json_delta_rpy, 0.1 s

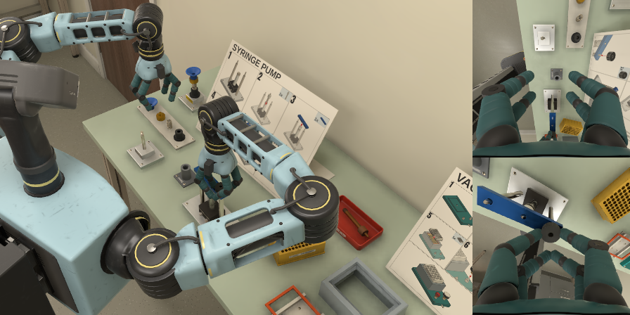R 385 -124 164, -8 -1 -100, 14 -99 0, 21, tips 18 -19 131, 19 18 131, -19 5 127, -19 -6 127. L 496 149 251, 0 3 -100, 94 -35 -1, 49, tips 19 33 131, 19 -33 131, -19 -33 131, -19 33 131. Base. Camera -255 -612 1069, 59 40 -70, 56 -83 0

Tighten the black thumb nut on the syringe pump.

{"right": {"position": {"x": 2.0, "y": 3.4, "z": 0.0}, "rotation": {"roll": -0.1, "pitch": -0.2, "yaw": -12.4}, "grip": 0.05, "thumb": {"thumb_x": -0.2, "thumb_y": -1.1, "thumb_z": 0.0}, "middle": {"middle_x": 0.0, "middle_y": 1.1, "middle_z": 1.0}}}
